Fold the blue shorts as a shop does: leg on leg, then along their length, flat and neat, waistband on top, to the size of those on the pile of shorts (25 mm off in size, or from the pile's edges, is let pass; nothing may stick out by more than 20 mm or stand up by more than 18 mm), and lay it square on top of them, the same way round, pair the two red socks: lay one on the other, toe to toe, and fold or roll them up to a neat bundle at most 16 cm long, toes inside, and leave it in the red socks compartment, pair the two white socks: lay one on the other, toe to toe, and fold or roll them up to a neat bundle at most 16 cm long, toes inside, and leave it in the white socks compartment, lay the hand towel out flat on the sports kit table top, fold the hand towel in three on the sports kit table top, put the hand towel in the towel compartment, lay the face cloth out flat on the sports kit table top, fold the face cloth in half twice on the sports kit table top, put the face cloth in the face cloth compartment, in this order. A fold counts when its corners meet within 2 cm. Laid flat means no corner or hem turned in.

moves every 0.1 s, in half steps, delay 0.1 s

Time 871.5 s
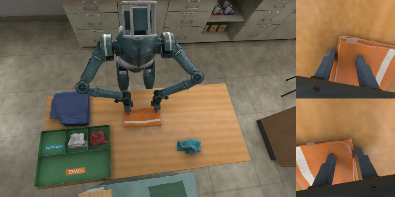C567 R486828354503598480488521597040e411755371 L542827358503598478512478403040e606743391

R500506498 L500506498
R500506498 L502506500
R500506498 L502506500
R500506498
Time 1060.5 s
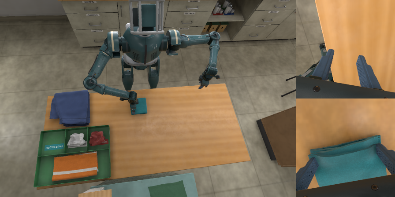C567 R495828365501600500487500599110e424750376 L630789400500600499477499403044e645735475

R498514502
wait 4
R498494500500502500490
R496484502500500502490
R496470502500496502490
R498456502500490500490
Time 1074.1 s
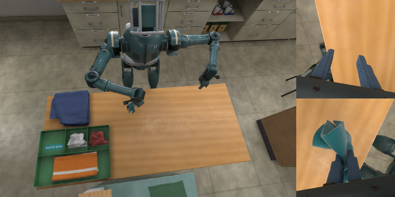C567 R498779358484597517435476572008e434725371 L630789400500600499477499403044e645735475

hold
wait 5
B500498500
B500495500
B500492500
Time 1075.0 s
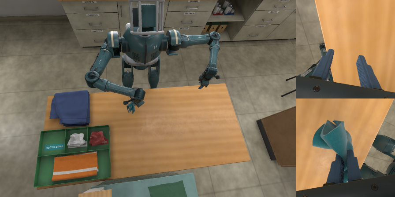C567 R497779358484597517435476572008e434725371 L630789400500600499477499403044e644735475

B501489500
B501486500
B501484500
B501481500
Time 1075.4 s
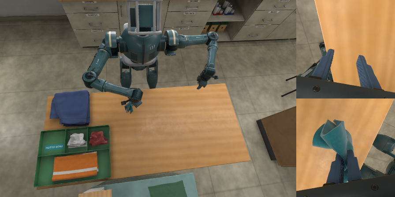C567 R494779357484597517435476572008e430725370 L626789400500600499477499403044e640735474

B501479500
B501476500
B501474500
B502472500
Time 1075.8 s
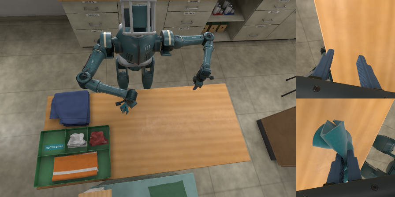C567 R484779355484597517435476572008e421725369 L617789398500600499477499403044e631735473

B502471500
B502468500
B501466499
B501465499
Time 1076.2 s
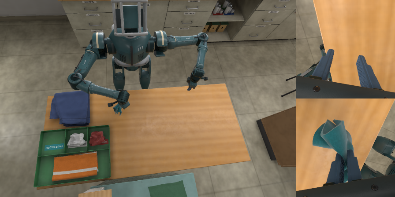C567 R472779353484597518435476572008e409725367 L604789396500600499477499403044e619735471

B502464500
B502462500
B502461500
B502461500
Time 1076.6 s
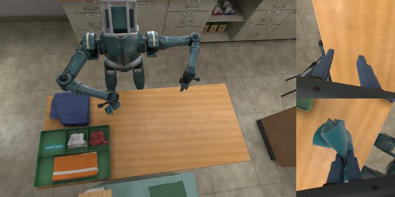C567 R457779351484597518435476572008e393725364 L589789393500600499477499403044e604735468

B503460500
B502459500
B502459500
B502459500
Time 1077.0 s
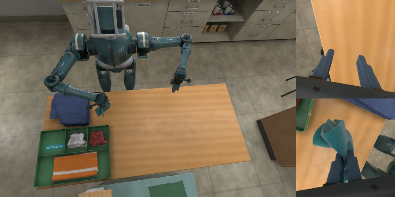C567 R440779348484597518435476572008e376725361 L572789390500600499477499403044e587735465

B502459500
B502460500
B502460499
B502461499
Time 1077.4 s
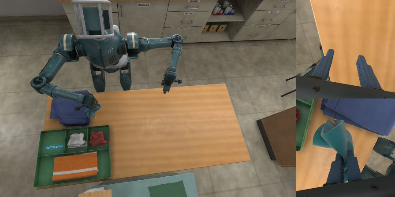C567 R425779346484597518435476572008e359725359 L557789388500600499477499403044e570735462

B502461500
B502463500
B502465500
B502466500
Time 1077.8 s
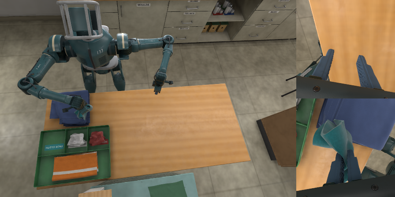C567 R406779343484597518435476572008e343725356 L539789385500600499477499403044e554735459

B502468500
B502470500
B501471500
B501473500
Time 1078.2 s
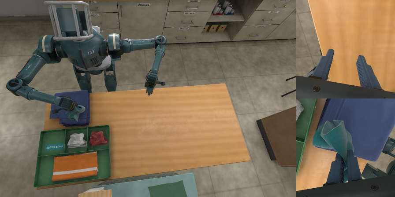C567 R394779340484597518435476572008e329725354 L526789383500600499477499403044e540735457

B501475500
B501478500
B501481500
B501484499
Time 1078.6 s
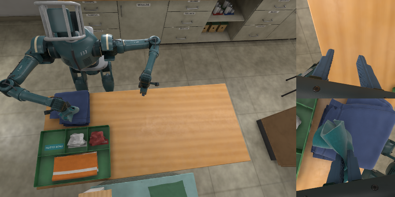C567 R382779339484597518435476572008e319725352 L514789381500600499477499403044e529735455

B501486500
B501488500
B501491500
B500494500
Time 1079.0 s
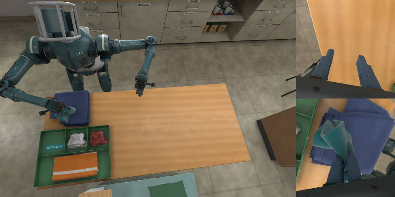C567 R376779337484597518435476572008e312725351 L508789380500600499477499403044e523735454

hold
hold
hold
hold
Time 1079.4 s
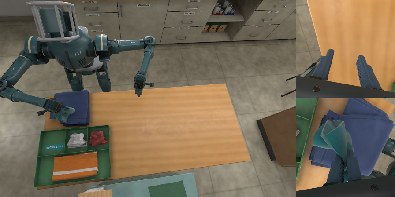C567 R374779337484597518435476572008e311725351 L507789380500600499477499403044e522735454

hold
hold
hold
hold
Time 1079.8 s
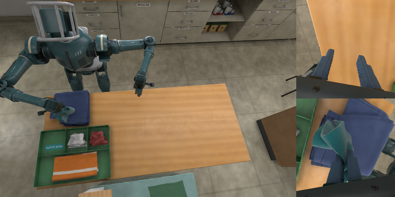C567 R374779337484597518435476572008e311725351 L507789379500600499477499403044e522735454

hold
R493500487502492500500
R489500475502484502500
R482500462502478504500e508490499
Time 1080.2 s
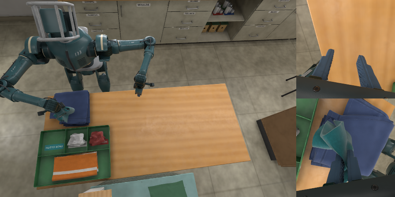C567 R374779336484597518434476571008e311726351 L507789380500600499477499403044e522735454

R477500455504472504500e512478499
R474502449504470504500e512482499
R474504447504470504500
R474504449504470504500
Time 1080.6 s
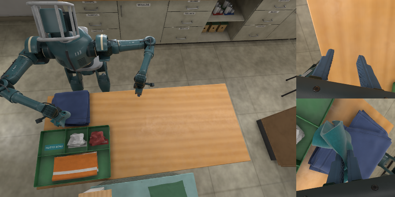C567 R369779327478596516423472557008e313723351 L507789380500600499477499403044e522735454

R473504453504470504500e514490498
R473506455501470506500e514482500
R473504453501470506500e514488500
R474504451503470506500e516496498
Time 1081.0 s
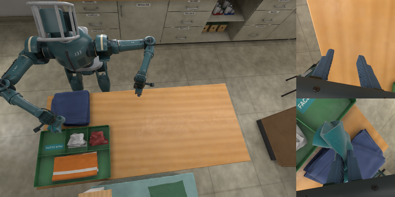C567 R363781317471595513414468540008e316721350 L507789379500600499477499403044e522735454

R473504453503470506500
R471506454501468508500
R471508454501468510500
R473510453501468510500
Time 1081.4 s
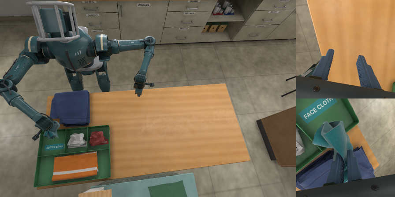C567 R357782307464593508409463520008e319721350 L507789379500600499477499403044e522735454

R473512453501468510500
R475510457499470510500
R478508465499476508500
R483506472501480506500
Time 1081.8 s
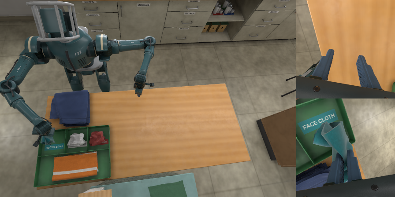C567 R351784297457590500410457499008e322722349 L507789379500600499477499403044e522735454

R486504478501484506500
R491502487
hold
R500500500500498500500
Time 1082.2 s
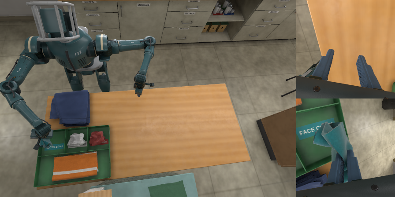C567 R348785293453588495412453490008e323723349 L507789379500600499477499403044e522735454

hold
hold
hold
hold
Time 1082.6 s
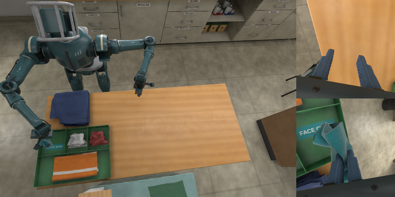C567 R348785293454588494412453489008e323723349 L507789379500600499477499403044e522735454

hold
hold
hold
hold
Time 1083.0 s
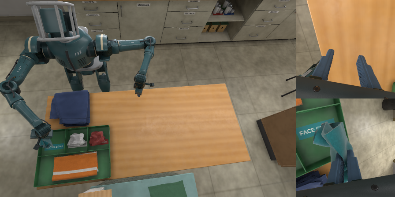C567 R348785293454588495412453489008e323723349 L507789379500600499477499403044e522735454

hold
R494500499
R484500496
R476500495502500502500
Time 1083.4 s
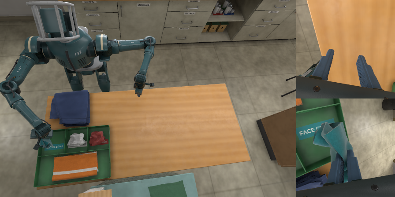C567 R348785293454588495412453489008e322723349 L507789379500600499477499403044e522735454

R473500493
R473500493
R470500494500498502500
R470498494500498504500
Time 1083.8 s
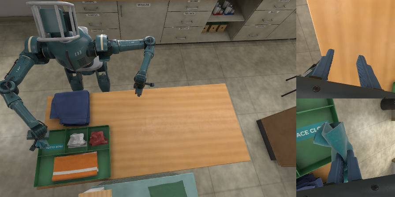C567 R343785291453588495412453490008e320723349 L507789379500600499477499403044e522735454

R470498494
R473500493
R473500493500500502500
R472500495500500504500
